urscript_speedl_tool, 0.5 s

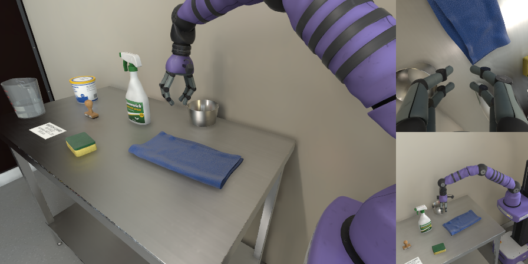R -71 264 712, -13 99 -3, -89 -13 -43, 31, tips 18 -24 147, 18 23 147, -18 23 146, -18 -23 147. Camera 398, 0 48 88, 100 -1 0

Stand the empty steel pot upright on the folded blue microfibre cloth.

speedl(in_tool([-0.034, -0.079, -0.016, 0.16, -0.15, 0.66]), a=5)
rq_move(193)
set_thumb([0.000, 0.000, 0.000])
set_index([0.000, 0.000, 0.000])
set_middle([0.000, 0.000, 0.000])
set_ring([0.000, 0.000, 0.000])
